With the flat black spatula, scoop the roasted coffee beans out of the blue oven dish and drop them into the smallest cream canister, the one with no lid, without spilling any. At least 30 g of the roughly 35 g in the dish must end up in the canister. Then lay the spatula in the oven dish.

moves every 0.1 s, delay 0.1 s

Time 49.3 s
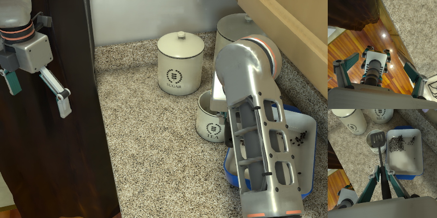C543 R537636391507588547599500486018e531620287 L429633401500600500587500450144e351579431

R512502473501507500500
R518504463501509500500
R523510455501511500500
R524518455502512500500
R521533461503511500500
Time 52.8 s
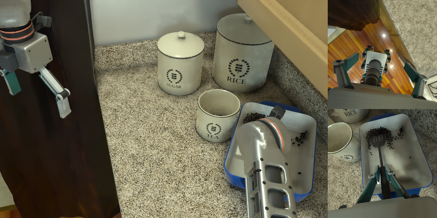C543 R560674395520582554594500466018e531632278 L429633401500600500587500450144e351579431

R500500500
R500499499502500499500
R499498498
R499497498503500499500
R499496498504500499500
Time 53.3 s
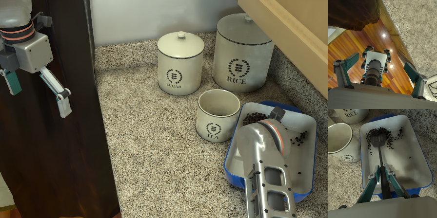C543 R560674395521581555594500466018e531632277 L429633401500600500587500450144e351579431

R499497499505500498500
R500496500505500498500
R500497501506500498500
R500496501506500498500
R500497499506500498500
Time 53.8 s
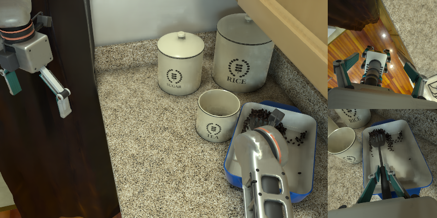C543 R559672395523576561594500465018e530633273 L429633401500600500587500450144e351579431

R499495498505500498500
R498495495505500498500
R498494491505500498500
R498492486
R497489483503500499500
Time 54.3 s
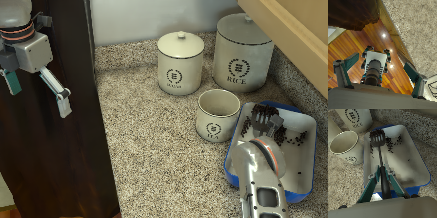C543 R559670393525571566594500465018e529634268 L429633401500600500587500450144e351579431

R497483483
R495478484501501500500
R486473491500505500500
R475470499500511500500
R461473507499516500500
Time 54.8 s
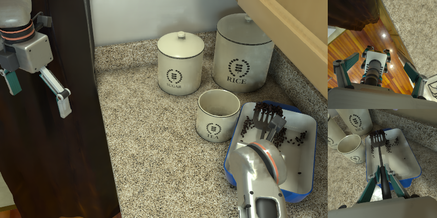C543 R556662387527569567593500462018e527633261 L429633401500600500587500450144e351579431

R453479512499521501500
R449484513499523501500
R449488514500523500500e512482554
R454490512500518500500e508481553
R458493511500513500500
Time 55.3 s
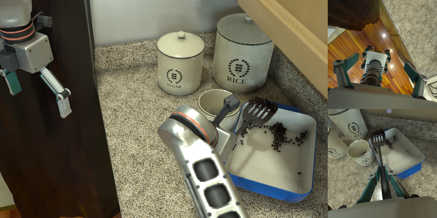C543 R536654391545570555577500436018e531630275 L429633401500600500587500450144e351579431

R461497510
R460500511
R458500515
R455500518
R454499519499500500500
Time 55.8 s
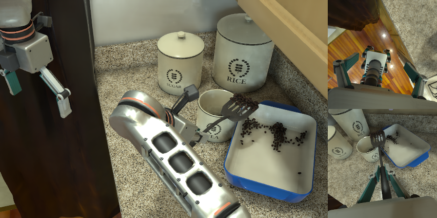C543 R519653396550570551571500430018e532623292 L429633401500600500587500450144e351578431

R457498519498500501500
R472489516494500506500
R489478513489500511500
R504469512485500516500
R510466512483499517500
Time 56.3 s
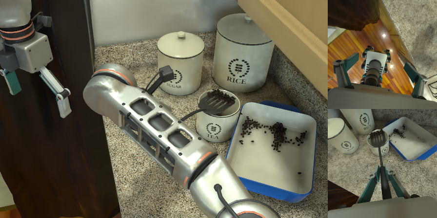C543 R507648404542580542571499430018e529613310 L429633401500600500587500450144e351578431

R513465515483500518500
R514466516483500517500
R516467518483500517500
R518468518484500516500
R516473516487500513500
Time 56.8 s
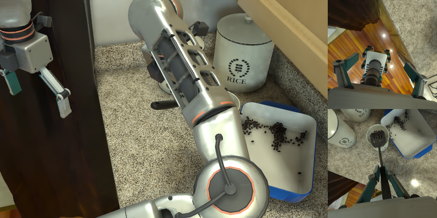C543 R512635410520596521572500430018e524604319 L429633401500600500587500450144e351578431

R513479513490500510500
R508487508
R504494504498500502500
hold
hold
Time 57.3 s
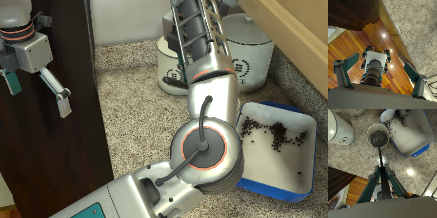C543 R517628414509599509572500430018e516597331 L429633401500600500587500450144e351578431

hold
R500500499
R496502495502500498500
R492506490505500495500
R484511483510500489500
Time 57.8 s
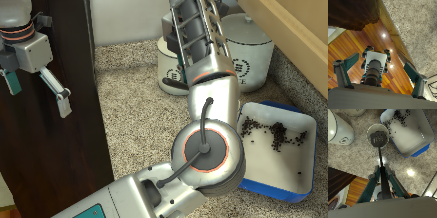C543 R516629413510599511572500430018e517597330 L429633401500600500587500450144e351578431

R479516477515500485500
R482517473517497485500
R492517472516492486500
R510513471512484491500
R527509470507477495500
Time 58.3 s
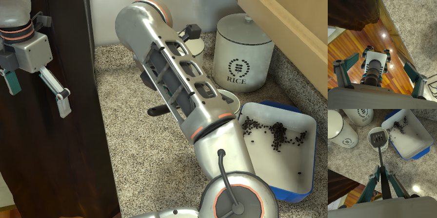C543 R510635403529590533575500434018e526604314 L429633401500600500587500450144e351578431

R542504472503472498500
R550502476501469499500
R551500482500470499500
R549499487499473499500e502516475
R540497492499479499500
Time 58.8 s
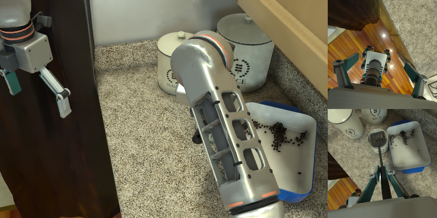C543 R528637393514588546595501470018e532621293 L429633401500600500587500450144e350578431

R528497495499485500500
R516498498500491500500
hold
R502499500500499499500
hold
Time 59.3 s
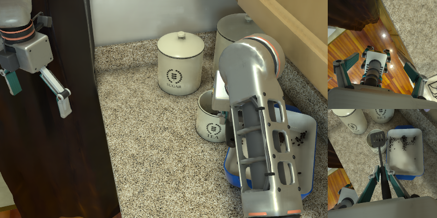C543 R538636392505588547599501487018e532623290 L429634401500600500587500450144e351578431

hold
R500500500
R502500498
R505500493500501500500
R511500484500503500500
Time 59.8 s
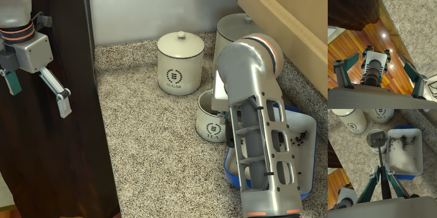C543 R538636391506588546599500487018e532623289 L429633401500600500587500450144e351578431

R519500471500506500500
R526501461500508500500
R531502454500509500500
R534506453500509500500
R535511454500509500500
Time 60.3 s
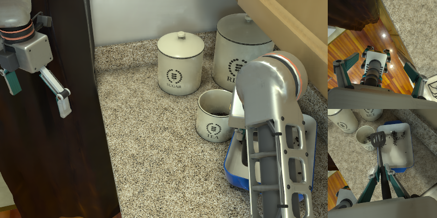C543 R547636378511588546597500478018e531624280 L429633401500600500587500450144e351578431

R534520458501509500500
R530534463502509500500
R524545470502507499500
R514551480500504499500
R507548489499502500500
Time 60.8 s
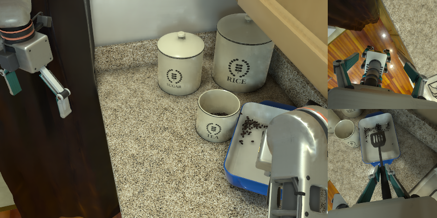C543 R560649362516587546594500466018e527629262 L429633401500600500587500450144e351578431

R501540496498501501500
R501532499498500501500
R501526501
R502522504500500499500
R504517510502500499500
